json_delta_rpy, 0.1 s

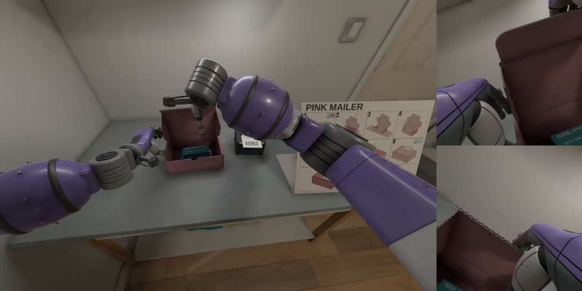R 634 -17 972, 23 0 -97, 97 2 23, 93, tips 15 -6 125, 21 102 124, 4 101 125, -12 101 122. L 629 130 885, 54 -30 -79, -84 -9 -54, 47, tips 15 -18 124, 21 -80 125, 4 -80 125, -13 -81 122. Base. Head -9 41. Camera 191 -13 1237, 74 -11 -66, -15 -99 0

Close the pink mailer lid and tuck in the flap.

{"right": {"grip": 0.95}, "left": {"position": {"x": 0.2, "y": -0.4, "z": 0.0}, "grip": 0.65, "thumb": {"thumb_x": 0.4, "thumb_y": 1.4, "thumb_z": -0.3}}}
